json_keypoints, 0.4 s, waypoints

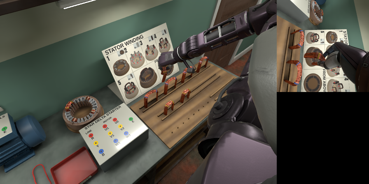R 342 -504 183, 18 -41 -90, 92 40 0, 0, tips 13 31 105, 14 47 105, 5 37 58, -8 34 51, -18 34 46. Base. Camera 159 65 674, 34 -58 -74, -88 -47 -4
{"arm": {"points": [320.4, -454.9, 290.9, 332.4, -507.7, 183.4, 350.7, -499.7, 183.3], "thumb": [13.1, 30.7, 104.5], "index": [13.6, 47.0, 104.7], "middle": [5.5, 36.7, 57.7], "ring": [-7.9, 34.4, 51.5], "little": [-17.9, 33.9, 46.1]}, "base": [0.0, 0.0, 0.000]}

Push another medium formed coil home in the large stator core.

{"arm": {"points": [360.9, -393.6, 291.6, 387.0, -440.4, 183.8, 402.3, -427.5, 183.7], "thumb": [13.1, 35.1, 103.4], "index": [13.7, 43.4, 103.6], "middle": [5.4, 36.6, 57.5], "ring": [-8.0, 34.5, 51.4], "little": [-17.8, 33.9, 46.1]}}
